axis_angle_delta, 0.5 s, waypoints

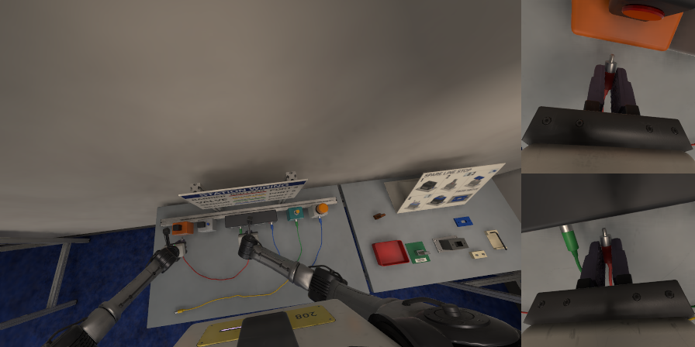R 254 47 72, 32 -1 -95, -1 -100 0, 13. L 259 397 72, 34 0 -94, -1 -100 0, 13. Base. Camera 215 -8 1033, 36 -5 -93, -14 -99 0

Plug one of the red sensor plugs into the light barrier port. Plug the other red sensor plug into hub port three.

right position: 0.4 0.1 -0.1; rotation: 0.68 0.24 -0.69 0.1; gripper: 0.0
left position: 0.4 0.0 0.0; rotation: -0.45 0.19 0.87 0.1; gripper: 0.0
base: 0.0 0.0 0.0
